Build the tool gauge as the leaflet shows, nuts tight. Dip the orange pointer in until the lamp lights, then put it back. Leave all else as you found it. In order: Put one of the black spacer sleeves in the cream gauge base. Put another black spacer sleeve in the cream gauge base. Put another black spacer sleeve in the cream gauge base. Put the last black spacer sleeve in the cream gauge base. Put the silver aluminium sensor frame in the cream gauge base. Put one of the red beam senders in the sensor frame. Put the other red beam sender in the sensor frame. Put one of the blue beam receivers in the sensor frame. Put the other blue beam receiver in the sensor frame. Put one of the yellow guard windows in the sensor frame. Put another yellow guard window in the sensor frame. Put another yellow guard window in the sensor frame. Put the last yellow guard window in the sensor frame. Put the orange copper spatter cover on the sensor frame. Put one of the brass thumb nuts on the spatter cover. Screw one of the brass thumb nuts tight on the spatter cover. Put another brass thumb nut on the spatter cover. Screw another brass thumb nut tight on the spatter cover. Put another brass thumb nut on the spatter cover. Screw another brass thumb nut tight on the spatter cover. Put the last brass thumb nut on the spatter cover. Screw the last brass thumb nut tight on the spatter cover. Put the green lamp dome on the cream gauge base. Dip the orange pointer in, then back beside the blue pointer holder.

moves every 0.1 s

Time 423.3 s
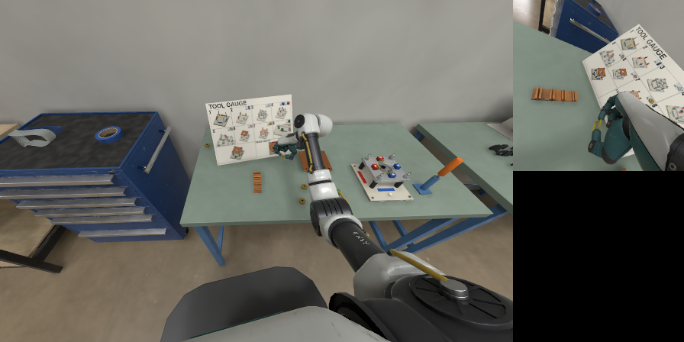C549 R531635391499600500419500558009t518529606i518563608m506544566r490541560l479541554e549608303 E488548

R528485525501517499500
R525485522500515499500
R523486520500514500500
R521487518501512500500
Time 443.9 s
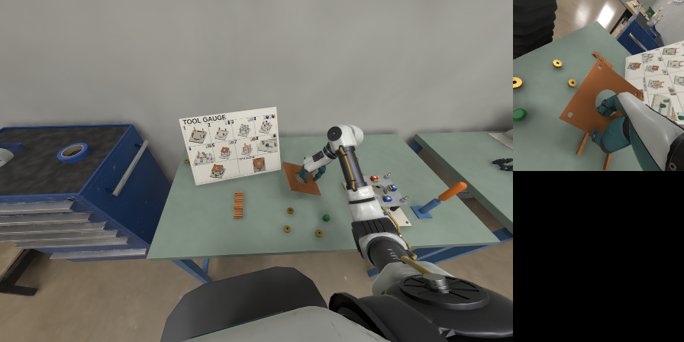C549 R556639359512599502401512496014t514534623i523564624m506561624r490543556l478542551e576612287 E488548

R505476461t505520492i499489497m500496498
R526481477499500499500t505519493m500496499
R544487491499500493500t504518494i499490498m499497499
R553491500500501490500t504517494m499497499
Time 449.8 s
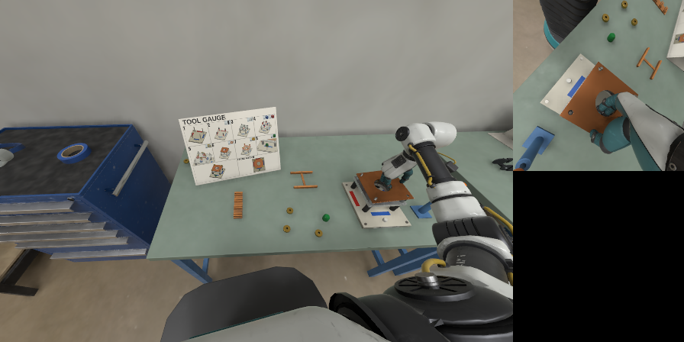C549 R636633350556583503417556500022t515533623i524571625m506567625r490543556l478542551e606588277 E488548

R497497498498498506500
R497500498498499508500
R498503498499499510500t500498500
R498504498499500511500t500498500
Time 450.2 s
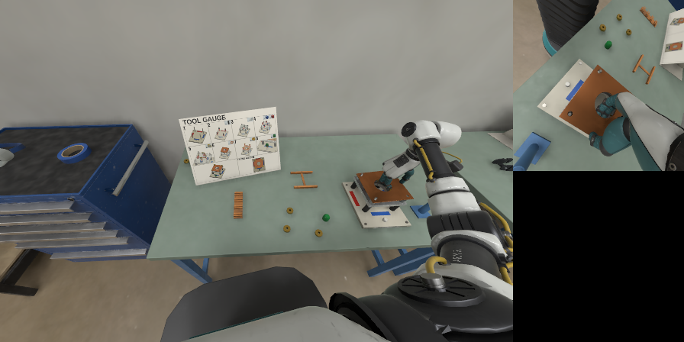C549 R636634350546589502411546497026t515528623i523569624m506569625r490543556l478542551e604587281 E488548

R498505498500500511500i501503500
R496504499500500509500i501504501m499499500
R495501498499500506500t501502500i501506502
R493497498499500506500i501508502
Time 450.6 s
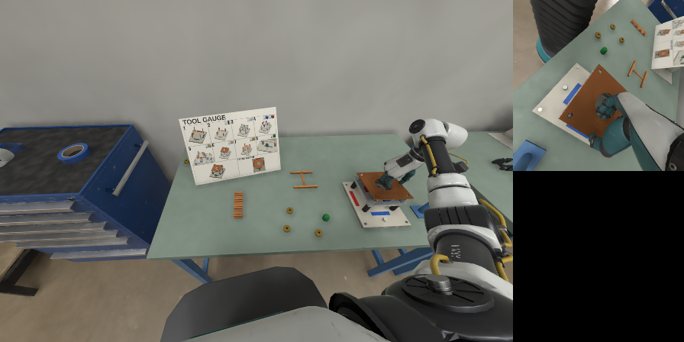C549 R635635350537593502407537497026t514526623i523565624m506567624r490543556l478542551e603586284 E488548

R492493499499500508500t501503500i502510502
R493487499500500510500t501504500i502512502m500502500
R498482498500500510500t501505499i500499500
R501483497499500509500t500499500i499494500m500501500r500499502l500499501
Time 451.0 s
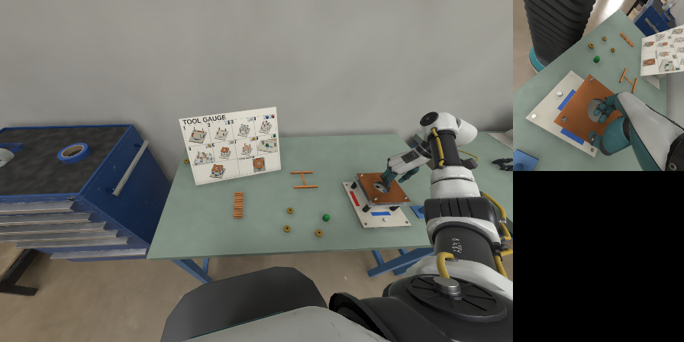C549 R634630350525597502403525497027t515529623i524574625m506569625r490543556l478542551e602583288 E488548

R500486497499500508500t500496501r500498506l501497503
R499488498500500507500t500495502i500498500m501501501r500499504l500499504
R499490498500500505500t500496501l500499503
R498492497500500504500r500499505l501499505
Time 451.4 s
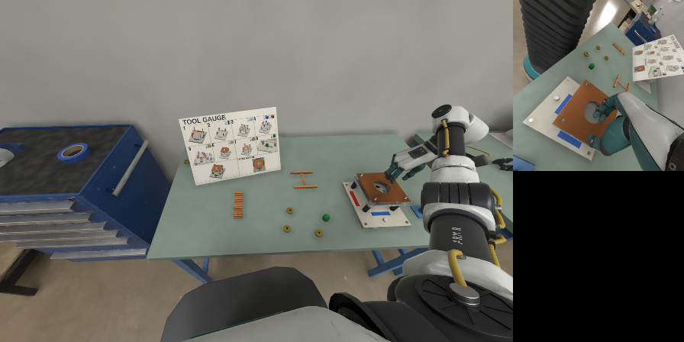C549 R634627351515599501401515497031t515524624i524570625m506570626r490541560l478540555e600578294 E488548

R497493497
R498495497500500501500r500499505l501500504
R498497497
Rl500500501
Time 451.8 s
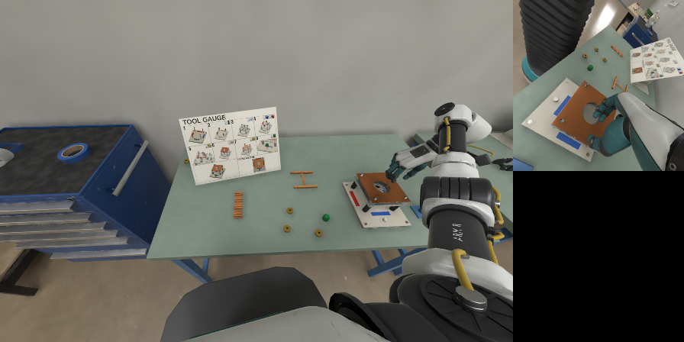C549 R634626351513599501401513497032t515524624i524570625m507570626r490540566l479539559e599576296 E488548

hold
Rm500501500
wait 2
R496497496
R496497495
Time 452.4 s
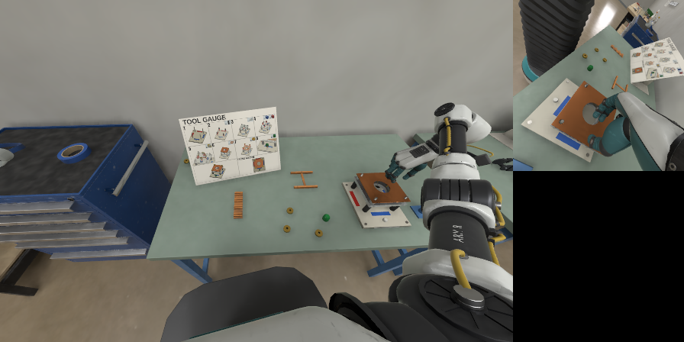C549 R634626350514599501401514497032t515524624i524570625m507571626r490540566l479539560e599576295 E488548

hold
hold
hold
R486500498500501500500t500495500i500505500m500504500
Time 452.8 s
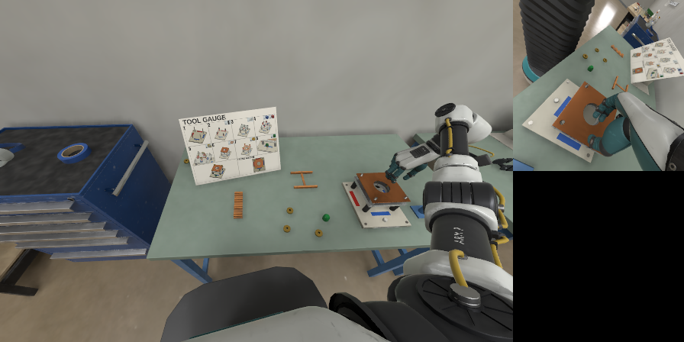C549 R634626350514599501401514497032t515524624i524570625m507571626r490540566l479539560e600577294 E488548

R474501498500502501500t500493500i500507500m500507500
R461502496500503502500
R451502496501504503500
R444503495501504503500
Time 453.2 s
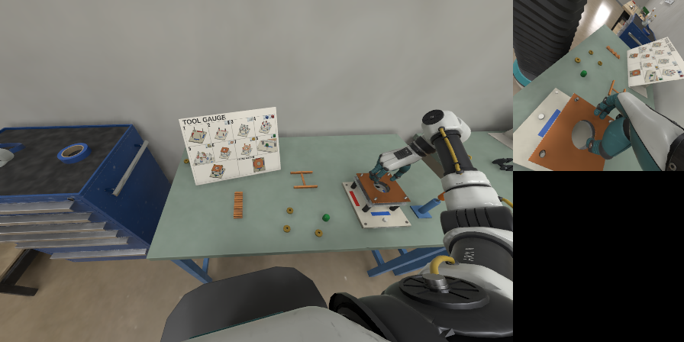C549 R617627350512599501401512501045t515517624i524577626m507578626r490540566l479539560e607582281 E488548

R441504496501505504500
R440504497500505504500
R440505498500505504500
R441505498500505504500
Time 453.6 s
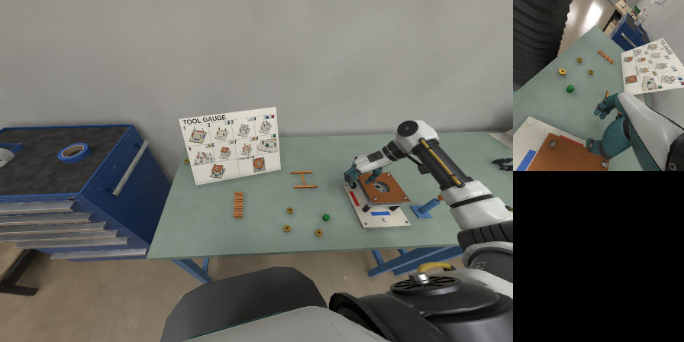C549 R594630349508600500401508508046t515517624i524577626m507578626r490540566l479539560e611582272 E488548

R441505498500505504500
R442504498501505504500
R443504498501505503500
R443504498500505503500
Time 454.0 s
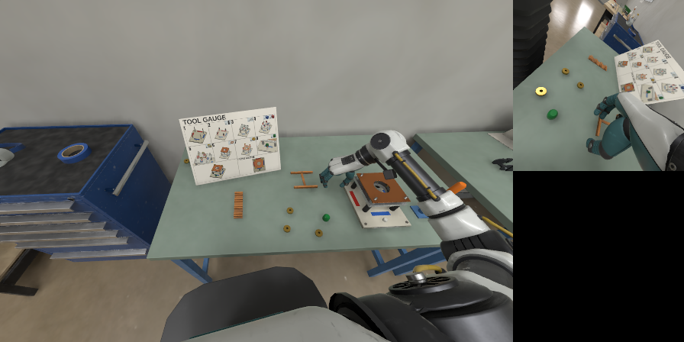C549 R573632348504600500401504514046t515517624i524577626m507578626r490540566l479539560e608590270 E488548

R444504498500505503500
R450504499500504503500
R460503499500503502500
R471501499500502501500
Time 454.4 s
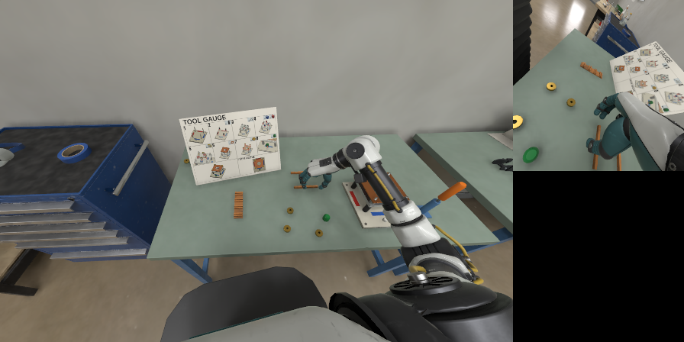C549 R552634348500600499402500520046t515517624i524577626m507578626r490540566l479539560e597605272 E488548

R482500499
R491499499
hold
hold
hold
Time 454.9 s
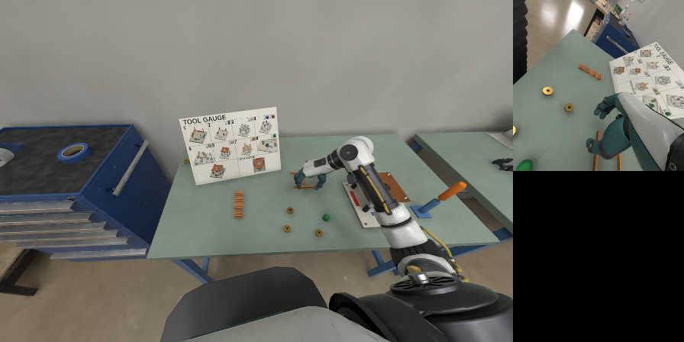C549 R549634348500600500402500520046t515517624i524577626m507578626r490540566l479539560e592609273 E488548

hold
R499499500
R500500501
R500500501
hold
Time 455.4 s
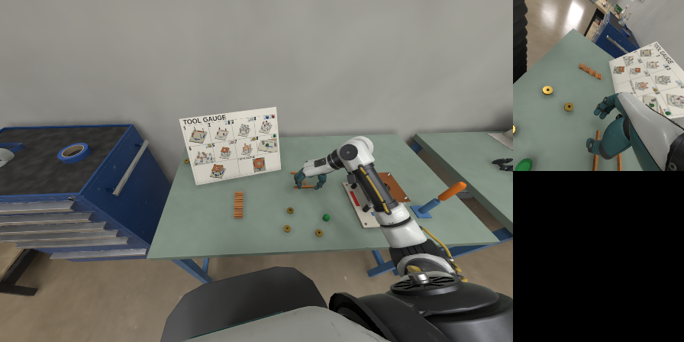C549 R549635349500600500402500520046t515517624i524577626m507578626r490540566l479539560e592609273 E488548

hold
hold
B494504493
B482511480
B470519466
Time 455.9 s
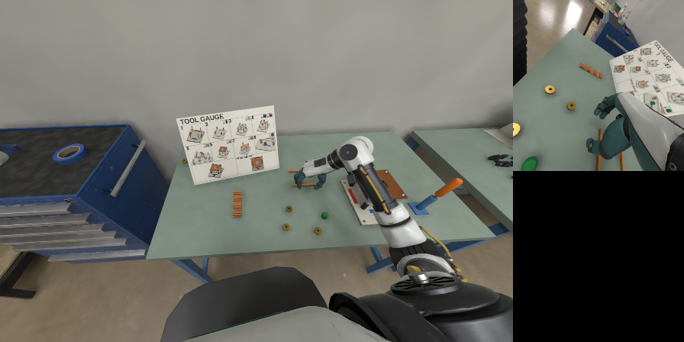C549 R549636347500600499402500520046t515517624i524577626m507578626r490540566l479539560e591609270 E488548

B462524458
B461525457
B466522462
B479514475
